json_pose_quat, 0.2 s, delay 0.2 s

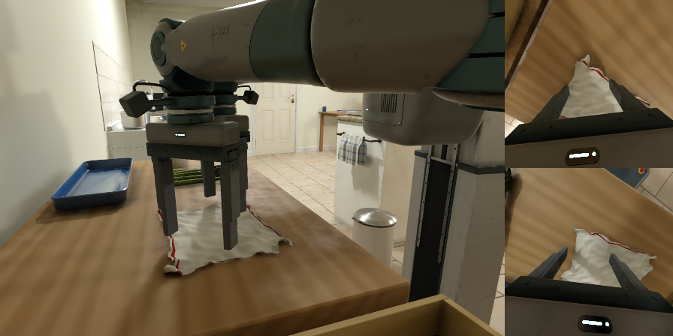R 539 170 32, -1 0 -100, -51 86 0, 104. L 579 320 32, -1 0 -100, 85 -53 -1, 99. Base. Camera 539 742 235, -10 -96 -24, -99 11 -2
{"right": {"position": [0.539, 0.170, 0.032], "rotation": [0.004, 0.262, -0.965, 0.001], "gripper": 0.104}, "left": {"position": [0.579, 0.320, 0.032], "rotation": [0.003, -0.874, -0.485, 0.003], "gripper": 0.099}, "base": [0.000, 0.000, 0.000]}

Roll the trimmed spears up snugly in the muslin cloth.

{"right": {"position": [0.535, 0.189, 0.027], "rotation": [0.001, 0.408, -0.913, -0.001], "gripper": 0.100}, "left": {"position": [0.581, 0.305, 0.027], "rotation": [0.003, -0.908, -0.420, 0.005], "gripper": 0.103}}
